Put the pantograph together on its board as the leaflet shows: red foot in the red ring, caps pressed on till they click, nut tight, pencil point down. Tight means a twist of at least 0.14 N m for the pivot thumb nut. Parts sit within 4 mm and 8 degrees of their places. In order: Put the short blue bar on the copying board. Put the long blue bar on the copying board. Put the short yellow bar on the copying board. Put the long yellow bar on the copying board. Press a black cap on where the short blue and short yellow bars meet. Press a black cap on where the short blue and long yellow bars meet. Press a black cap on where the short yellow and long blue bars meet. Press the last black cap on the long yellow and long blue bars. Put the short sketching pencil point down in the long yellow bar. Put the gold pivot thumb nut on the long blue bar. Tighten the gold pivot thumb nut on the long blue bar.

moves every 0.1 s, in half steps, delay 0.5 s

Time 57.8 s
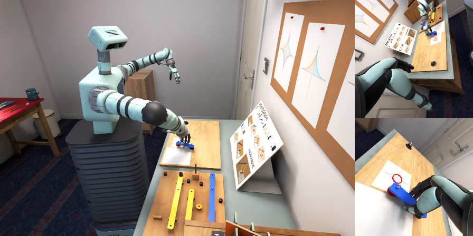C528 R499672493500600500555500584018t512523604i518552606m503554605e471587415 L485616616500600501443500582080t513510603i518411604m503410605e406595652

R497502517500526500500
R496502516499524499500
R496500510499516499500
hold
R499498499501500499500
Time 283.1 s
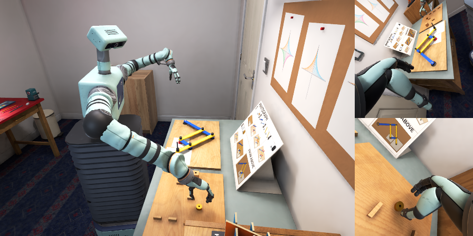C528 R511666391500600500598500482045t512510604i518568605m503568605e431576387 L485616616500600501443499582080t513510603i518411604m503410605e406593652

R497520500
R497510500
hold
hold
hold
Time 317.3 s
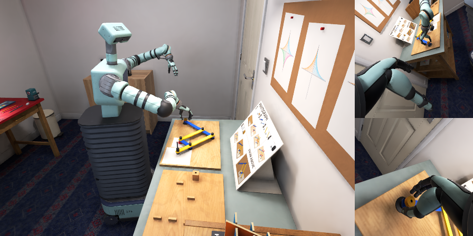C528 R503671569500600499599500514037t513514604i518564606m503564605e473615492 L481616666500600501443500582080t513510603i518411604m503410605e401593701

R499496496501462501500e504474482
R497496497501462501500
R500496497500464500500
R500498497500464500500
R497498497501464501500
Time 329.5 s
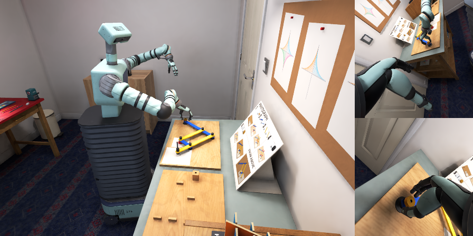C528 R504671569500600499599500489037t513515604i518564605m503564605e471620497 L481616666500600501443500582080t513510603i518411604m503410605e401593701

R497496500501464501500e503478477
R496498499500464500500
R497498497500462500500
R497496497501462501500
R497494497501464501500
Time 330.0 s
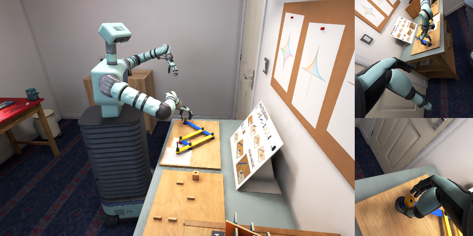C528 R503671569500600499597500524037t513515604i518564605m503564605e471617489 L481616666500600501443500582080t513510603i518411604m503410605e401593701

R497496497500464500500
R499496499500464500500
R499496499501464501500
R497498497501462501500
R497498497500462500500
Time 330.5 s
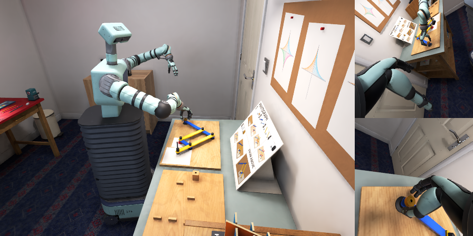C528 R503671569500600499582500557037t513515604i518564605m503564605e471612483 L481616666500600501443500582080t513510603i518411604m503410605e401593701

R497496497500464500500
R497496497500464500500e510470507
R497496497500462500500
R497496497501462501500
R497498497500464500500
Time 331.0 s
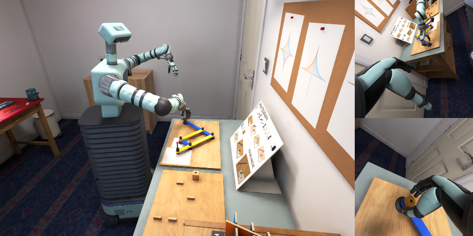C528 R502671569500600500557500582037t513515604i518564605m503564605e472606480 L481616666500600501443500582080t513510603i518411604m503410605e401593701

R497498497500464500500
R497498497500462500500
R499498496500462500500
R497496494500462500500
R497496497500462500500
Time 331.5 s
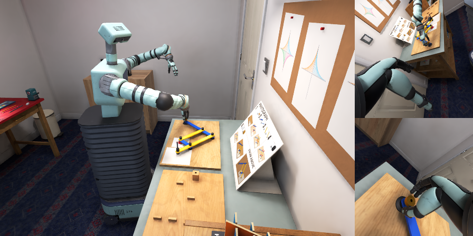C528 R502671569500600500525500597037t513515604i518564605m503564605e474600482 L481616666500600501443500582080t513510603i518411604m503410605e401593701

R499498499500464500500
R499500499500464500500
R499498499500464500500
R497498497500464500500
R497498497500462500500
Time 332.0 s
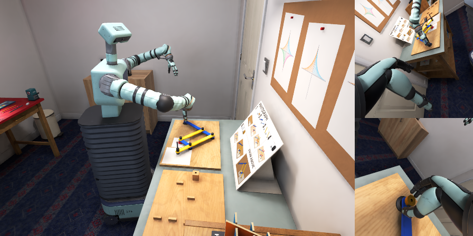C528 R502671568500600500486500599037t513515604i518564605m503564605e474605485 L481616666500600501443500582080t513510603i518411604m503410605e401593701

R499496496500462500500
R497494497500464500500
R499496499499464499500
R499498499499464499500
R497498497500464500500
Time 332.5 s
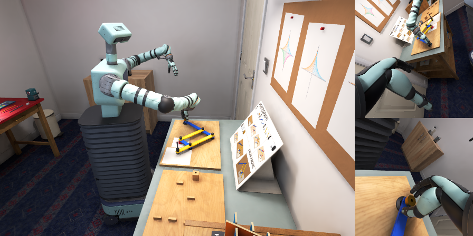C528 R502671568500600500456500590037t513515604i518564605m503564605e475608490 L481616666500600501443500582080t513510603i518411604m503410605e401593701

R497496497500464500500
R497496497500464500500
R497498497500466500500
R497498497499478499500
hold
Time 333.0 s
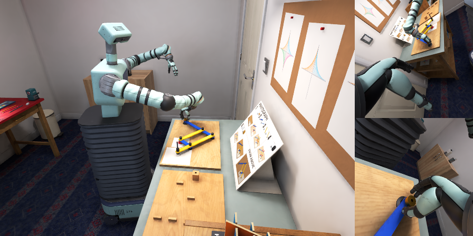C528 R502671567500600500425500566037t513515604i518564605m503564605e477609502 L481616666500600501443500582080t513510603i518411604m503410605e401593701

hold
Rt500503500i500497500m501498500
Rt500505500i500495500m501495500
Rt500505500i500495500
R499496499t500504500i500494500m500496500
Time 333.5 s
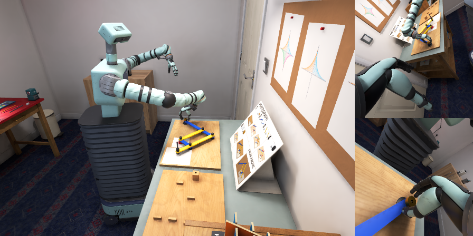C528 R502671567500600500410499543037t513515604i518564605m503564605e477609509 L481616666500600501443500582080t513510603i518411604m503410605e401593701

Rt500504500i500495500m500496500
Rt500504500i500494500m500496500
Rt500504500i500494500m500496500
Rt500504500i500494500m500496500
Rt500499500m499500500
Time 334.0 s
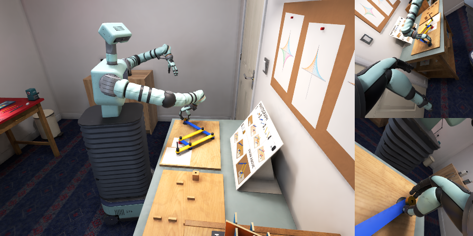C528 R502671567500600500410500543028t513519604i518560605m504559605e477609509 L481616666500600501443500582080t513510603i518411604m503410605e401593701

Rt500506498i499496498m500499499
Rt501513496i499493497m500497498
Rt501515496i499492497m500496499
Rt501511497i500493498
R499496499500502500500e501494501
R499498499500516500500
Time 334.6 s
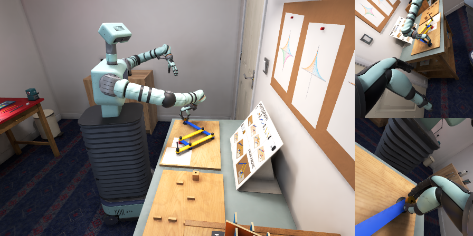C528 R502671567500600500410500543019t513522605i518552606m503555605e477608509 L481616666500600501443500582080t513510603i518411604m503410605e401593701

R497498500500530500500
R499498499501536499500t501511497i499492497m500496498
R499496499501538499500t500512497
R499496499501538501500t500513496i499491497m501495498
R499496499501538501500t501514496i499490497
R499496499500538500500e495494468
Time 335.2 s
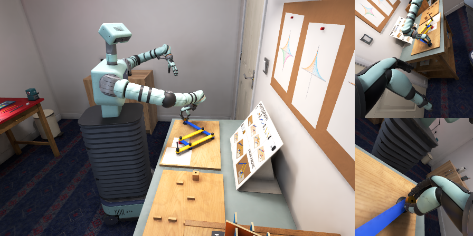C528 R502671567500600500414500550016t513524604i518552605m503555605e477608507 L481616666500600500443500582080t513510603i518411604m503410605e401593701

R499496499500538500500i499490496
R499496499501536499500m500494498
R500498500501536499500
R501498499500538500500
R501498499501538501500
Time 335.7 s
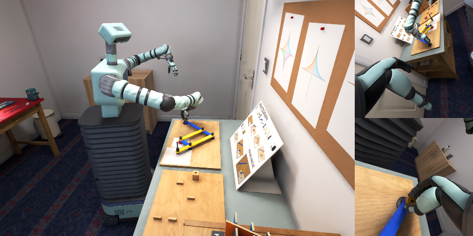C528 R502671567500600500437500578016t513525604i518552605m504555605e476609497 L481616666500600501443500582080t513510603i518411604m503410605e401593701

R501498499501536501500
R501498499500536500500e500482483
R501498499501538499500
R501498499501538499500
R501498499500538500500
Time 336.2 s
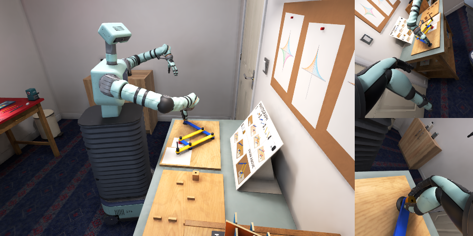C528 R502671568500600500468500595016t513525604i518552605m504554605e475607488 L480616666500600501443500582080t513510603i518411604m503410605e401593701

R501498499500536500500
R501498499500536500500t499514495i499490497m500495498
R501498499499538499500
R501498499499538499500
R503498497500538500500
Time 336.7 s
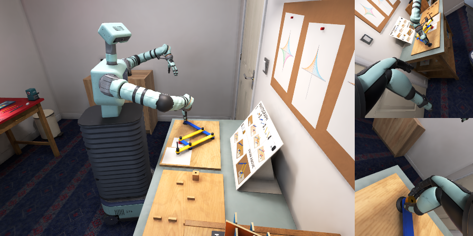C528 R502671568500600500503500600016t514524604i518552605m504554605e474602483 L480616666500600501443500582080t513510603i518411604m503410605e402593701

R503498497500538500500
R503498497499538499500
R503498497499538499500
R503498497499538499500
R503498497500536497500
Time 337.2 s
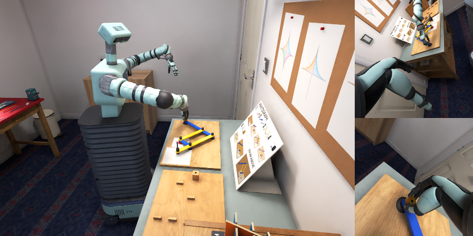C528 R502671569500600500538500593016t514524604i518551605m504554605e475598482 L481616666500600501443500582080t513510603i518411604m503410605e402593701

R503498497500536497500
R500498497500538500500
R500498497500538500500
R503498497499538499500
R501498496499538499500
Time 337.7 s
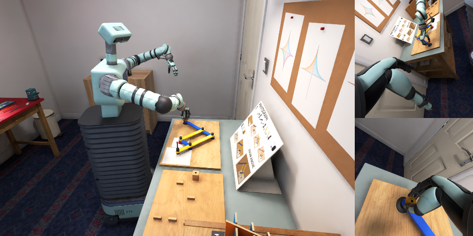C528 R502671569500600500568500574016t513524604i518551605m504554605e473604481 L481616666500600501443500582080t513510603i518411604m503410605e402593701

R501498496499536499500
R501498496500536500500e503510525
R500498494500538500500
R500498494499538499500
R500498494499536499500t499515496i499491497
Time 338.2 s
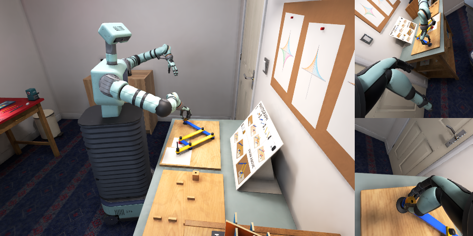C528 R503671569500600500589500545016t513524604i518551605m504554605e473611485 L481616666500600501443500582080t513510603i518411604m503410605e402593701

R500498494500536500500
R500496494499538501500
R500496494499538501500e505506532
R500498494499536499500
R500498494499536499500
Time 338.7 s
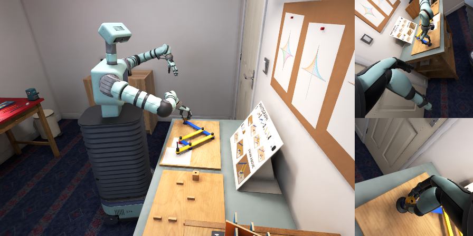C528 R503671569500600500600500508016t513524604i518551605m504554605e473615492 L481616666500600501443500582080t513510603i518411604m503410605e402593701

R500496494500538500500
R500498494499534501500
R500498494497520500500
hold
R499498496500502500500
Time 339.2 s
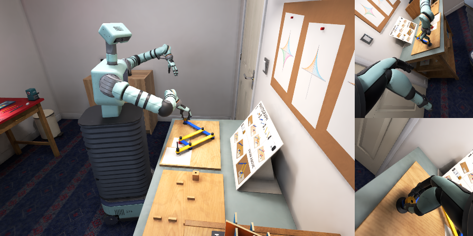C528 R504671569500600500597500476016t513523604i518551605m504553604e473618499 L481616666500600501443500582080t513510603i518411604m503410605e402593701

hold
hold
Rt499512497i500494498m500497499
Rt500504499i500498499m500499500
Rt500499500i500501500m500501500
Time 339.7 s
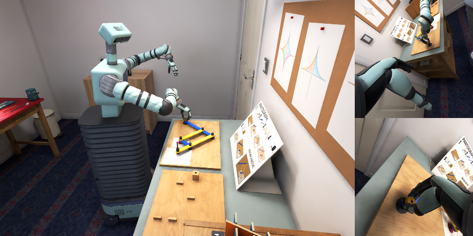C528 R504671569500600500590500457016t513523604i518550605m504553604e473619505 L481616666500600501443500582080t513510603i518411604m503410605e402593701

Rt500499500i500502500m500501500
Rt500499500i500502500m500502500
Rt500499500i500503500m500503500
Rt499495500i500507500m500506500
Rt499492499i500511500m500508500
Rt500494499
Rt500498500
hold
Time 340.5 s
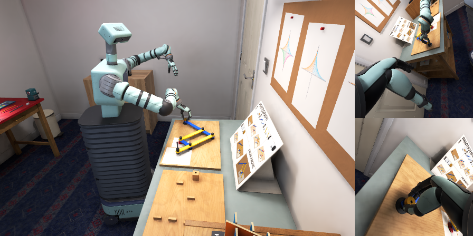C528 R504671569500600500590500456021t513520605i518552605m504554605e473619505 L481616666500600501443500582080t513510603i518411604m503410605e402593701

hold
R497496497500484500500t500501500m500501500
R497496497500468500500
R497496497500464500500
R497496497500462500500
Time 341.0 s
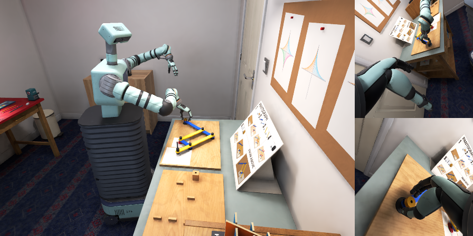C528 R504671569500600500590500457037t513513604i518564605m504563605e473619505 L481616666500600501443500582080t513510603i518411604m503410605e402593701

R497498497500462500500
R496498499501464501500e501484470
R496498499503464500500
R499496499501462499500
R499498496500464500500
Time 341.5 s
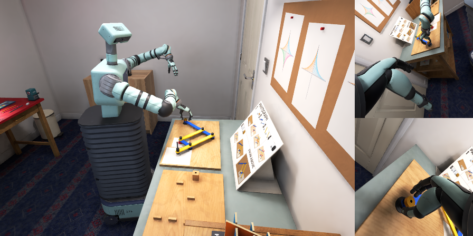C528 R504671569500600499598500478037t513514604i518564605m504564605e473619500 L481616666500600501443500582080t513510603i518411604m503410605e402593701

R499498496501464501500
R499496499501464501500
R499496499500464500500
R499498499500462500500e501480479
R497498497501462501500
